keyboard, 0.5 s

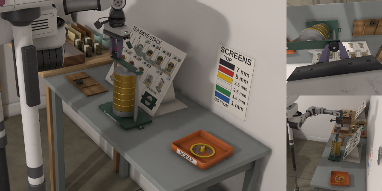R -77 704 1736, 0 100 0, -70 0 71, 29. Base. Camera 959, 2 46 89, 100 -5 0

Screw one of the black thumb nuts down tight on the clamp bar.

> s1 e13 z15
